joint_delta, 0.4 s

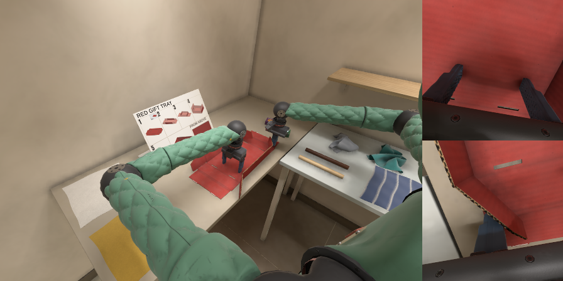R joints 78 59 -87 102 82 -83 -72, 769 -381 30, 0 0 -100, 91 42 0, 0. L joints 74 21 -86 100 -106 91 13, 713 -82 15, 0 0 -100, -91 -41 0, 85. Torso joints 625. Base. Camera 79 349 701, 73 -36 -58, -42 -91 3

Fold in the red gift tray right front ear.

R499450507483493490533501 L497500498498497497499501 B500500500
